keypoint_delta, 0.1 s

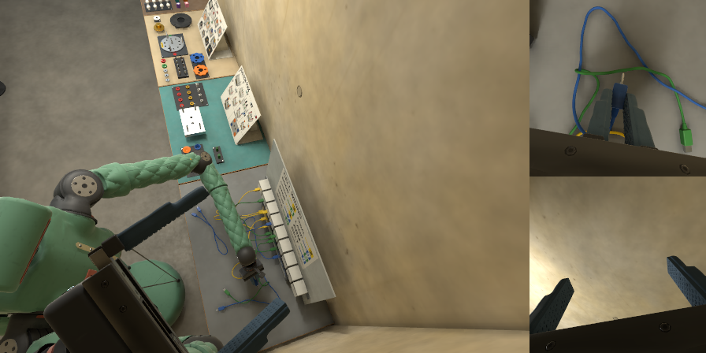R -1 253 50, 76 0 65, 60 36 -71, 110. L 103 1518 186, 26 87 -43, -85 0 -53, 15. Base. Camera 2463, 9 89 45, 100 -10 0

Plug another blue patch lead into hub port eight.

R500500500 L501500503542501525510501518 B500500500
